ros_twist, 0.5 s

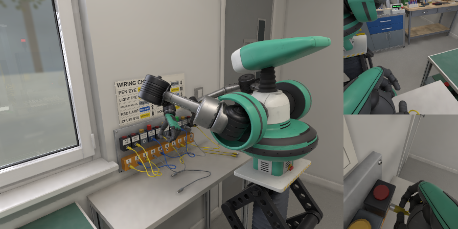R 588 -169 196, 36 14 -92, -1 -99 -15, 2, tips 16 35 106, 19 57 108, 7 45 63, -10 43 56, -22 42 51. L 372 251 279, 7 53 -84, 100 1 9, 13, tips 18 -27 106, 17 -67 107, 7 -43 74, -10 -40 66, -21 -39 59. Base. Camera -371 810 666, 74 -61 -27, -65 -76 -5

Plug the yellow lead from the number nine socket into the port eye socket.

right_twist: {linear: {x: 0.007, y: 0.001, z: 0.000}, angular: {x: 0.00, y: 0.00, z: 0.00}}
right_gripper: {position: 0.000}
right_thumb: {thumb_x: 0.003, thumb_y: 0.023, thumb_z: -0.018}
right_index: {index_x: 0.004, index_y: -0.018, index_z: -0.018}
right_middle: {middle_x: 0.000, middle_y: 0.000, middle_z: -0.002}
right_ring: {ring_x: 0.000, ring_y: 0.000, ring_z: 0.000}
right_little: {little_x: 0.000, little_y: 0.002, little_z: -0.002}
left_twist: {linear: {x: 0.000, y: 0.000, z: 0.000}, angular: {x: 0.00, y: 0.00, z: 0.00}}
left_gripper: {position: 0.013}
left_thumb: {thumb_x: 0.000, thumb_y: 0.000, thumb_z: 0.000}
left_index: {index_x: 0.000, index_y: 0.000, index_z: 0.000}
left_middle: {middle_x: 0.000, middle_y: 0.000, middle_z: 0.000}
left_ring: {ring_x: 0.000, ring_y: 0.000, ring_z: 0.000}
left_little: {little_x: 0.000, little_y: 0.000, little_z: 0.000}
cmd_vel: {linear: {x: 0.000, y: 0.000}, angular: {z: 0.000}}
